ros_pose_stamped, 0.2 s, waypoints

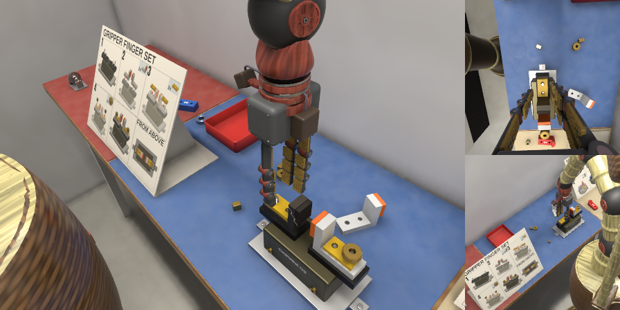R 425 -268 161, 0 0 -100, 96 -27 0, 43. Camera 100 -436 554, 58 47 -66, 57 -82 -9
pose: {position: {x: 0.4249, y: -0.2679, z: 0.1613}, orientation: {x: -0.797, y: -0.604, z: -0.001, w: 0.002}}
gripper: {position: 0.0426}

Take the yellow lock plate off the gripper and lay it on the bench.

pose: {position: {x: 0.4244, y: -0.2687, z: 0.1562}, orientation: {x: -0.797, y: -0.604, z: -0.001, w: 0.002}}
